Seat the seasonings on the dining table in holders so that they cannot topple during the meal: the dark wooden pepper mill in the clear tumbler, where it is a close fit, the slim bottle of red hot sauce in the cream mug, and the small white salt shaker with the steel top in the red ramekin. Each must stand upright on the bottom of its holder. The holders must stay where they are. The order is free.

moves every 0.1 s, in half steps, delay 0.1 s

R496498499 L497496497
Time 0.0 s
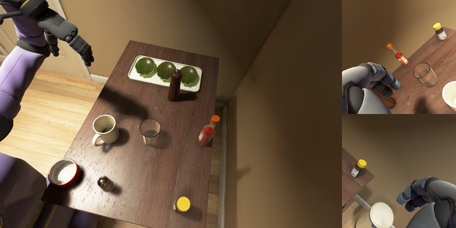C557 R437584236501600500598499479083t517489604i526592607m507592607e416564168 L435589353501600500402501520083t517511604i526408607m507408607e385609385

L502506486498506499500
L507520465496514501500e502510501
L515532444493522502500e512516501
R499498498 L524540428493528502500
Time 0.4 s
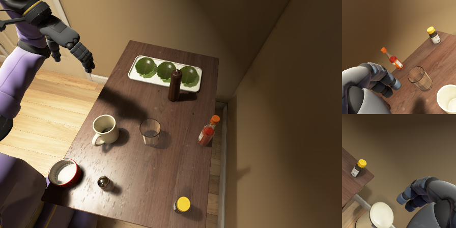C557 R437584236501600500598499479083t517489604i526592607m507592607e416564168 L437592348500600498404501527083t517511604i526408607m507408607e385610385

L526544420491532502500
L529548417491534504500
L529548417490534506500e527504499
L526548418490534506500
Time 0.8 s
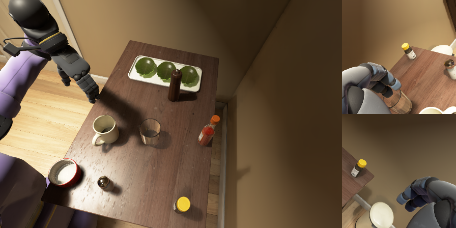C557 R437584236501600500598499479083t517489604i526592607m507592607e416564168 L443603331496600492413501550083t517511604i526408607m507408607e387611385

L524548417490534506500
L521548414490534506500
L523548415492534506500
L525548414492534506500
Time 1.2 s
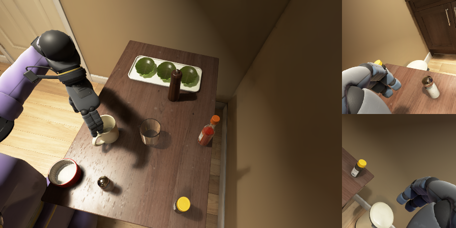C557 R437584236501600500598499479083t517489604i526592607m507592607e416564169 L449614312488598487429501571083t517511604i526408607m507408607e396610384

L527548414494532507500e568476479
Re499496496 L527548416494532507500e574468472
L526546420494532507500
L528546420494532507500e582470456
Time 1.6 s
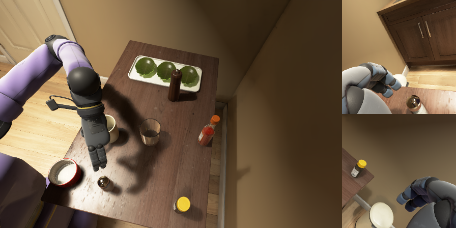C557 R437584236501600500598499480083t517489604i526592607m507592607e416563168 L455625293479597487449501586083t517511604i526408607m507408607e411605379

L523540430496528507500
L516526446497520505500e558478460
L509514467497512503500
L504502486
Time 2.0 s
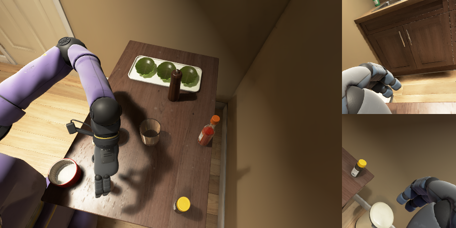C557 R437584236501600500598499479083t517489604i526592607m507592607e416564168 L459634280471595489467501594083t517511604i526408607m507408607e426599370

hold
L496496499501500498500
Lt500499500i500501500m500501500
L498508499t500489501i500512500m500512500
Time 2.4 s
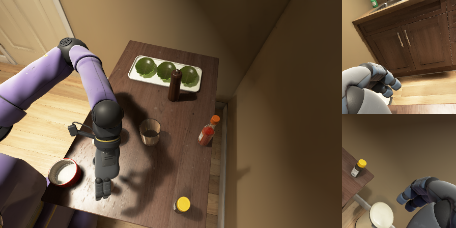C557 R437584236501600500598499479083t517489604i526592607m507592607e416564169 L460634279472595489468501595083t517511604i526408607m507408607e428599368

L498524499
L498536501t500485501i500512500m500512500e502500499
L498540501t500488500i500511500m500511500
L498536501t500493501i500504500m500502500
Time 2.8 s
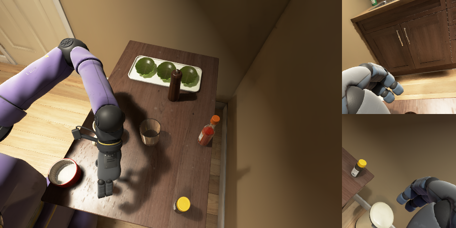C557 R437584236501600500598499479083t517489604i526592607m507592607e416564169 L460640279472595489468501595062t517498606i526421607m507421607e427599369

L498532499t501481499i500513499m500507500
L496520499t500494500i500504500m500502500e505498495
Lt501482497i500513498m500507499
Lt499507500i500499500m500499500
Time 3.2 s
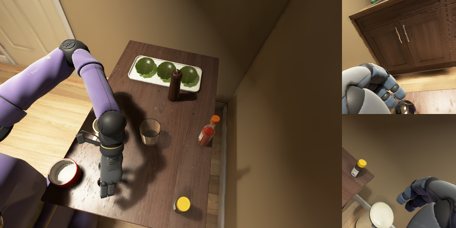C557 R437584236501600500598499479083t517489604i526592607m507592607e416564169 L460647279471595489468501595040t517484606i526429607m507429607e427600369

Lt499503500i500501500m500501500
Lt499493501i500511501m500511501
Lt500490500i500512500m500512500
Lt500489500i500512500m500512500
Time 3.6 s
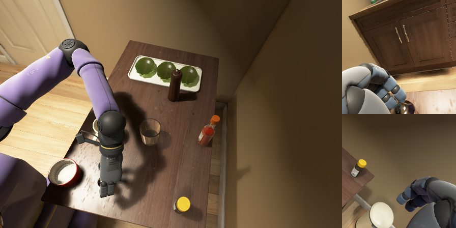C557 R437584236501600500598499479083t517489604i526592607m507592607e416564169 L460647279472595489468501595031t516482606i526435607m507435607e427600369

Lt501493498i500504498m500502499
Lt503478492i500513494m500506497
Lt505465484i500522489m500511495
Lt505464483i500525488m500513495
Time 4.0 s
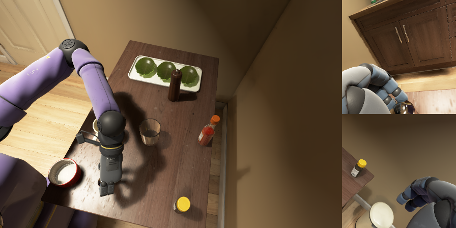C557 R437584236501600500598499479083t517489604i526592607m507592607e416564169 L460647279472595489468501595026t516479605i526438607m507438607e427600369

Lt506464483i500527488m500515495
Lt506465484
Lt505471488i500522491m500513496
Lt505474491i500519493m500511497
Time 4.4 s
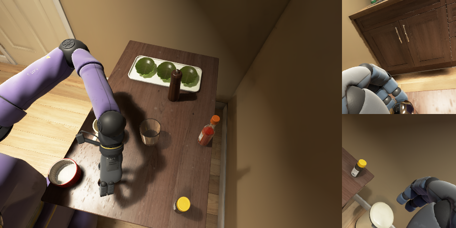C557 R437584236501600500598499479083t517489604i526592607m507592607e416564169 L460647279472595489468501595024t515478605i526438606m507438606e427600369

hold
hold
L497494497
L497492497
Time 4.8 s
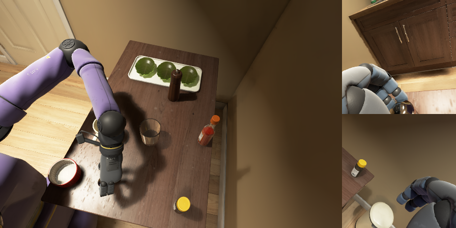C557 R437584236501600500598499479083t517489604i526592607m507592607e416564169 L460647279472595489468501595025t515479605i526438606m507438606e427600369

hold
hold
hold
L498474499
L498452499
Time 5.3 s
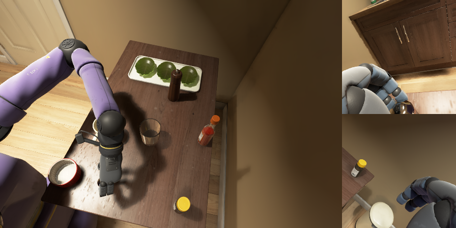C557 R437584236501600500598499479083t517489604i526592607m507592607e416564169 L460646279472595489468501595025t515479605i526438606m507438606e427599369

L498444499
L496450499t506470488i500521491m500512496
L496468499t507467486i500524490m500514496
Lt507464483i500526488m500515495
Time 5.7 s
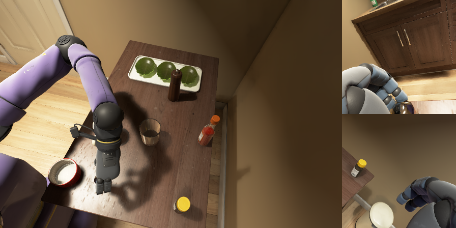C557 R437584236501600500598499479083t517489604i526592607m507592607e416564169 L460636279472595489468501595025t515479605i526438606m507438606e426596369

hold
hold
hold
L476490504500508500500
L454482508500518500500
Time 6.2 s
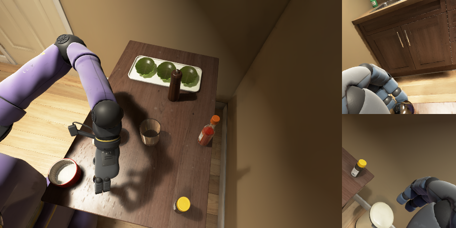C557 R437584236501600500598499479083t517489604i526592607m507592607e416564169 L459635279472595489468501595024t516478605i526438606m507438606e426596369

L436476514500526500500
L426472515500532500500
L419476516500534500500
L419486516502534501500
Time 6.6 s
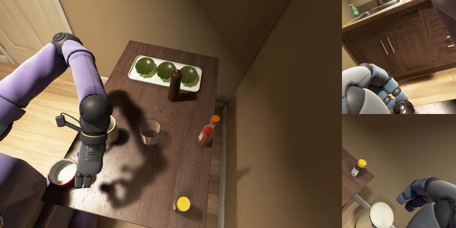C557 R437584236501600500598499479083t517489604i526592607m507592607e416564169 L447630283470595494486502599024t516478605i526438606m507438606e422597372

L421494516502532501500
L426498515500530500500
L436498514500526500500
L454498510499520502500
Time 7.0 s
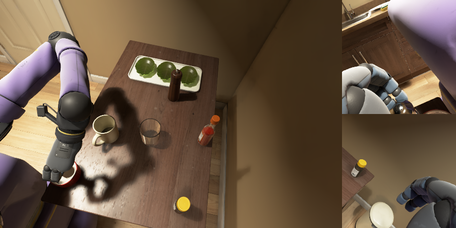C557 R437584236501600500598499479083t517489604i526592607m507592607e416564169 L430629286470595502510501599024t516478605i526438606m507438606e418598374

L476498504
hold
hold
L494522500
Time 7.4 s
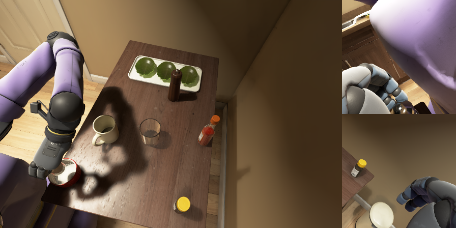C557 R437584236501600500598499479083t517489604i526592607m507592607e416564168 L424630288470595505519501598024t516478605i526438606m507438606e417599375

L491548502
L493550502
L496544499
L496536499
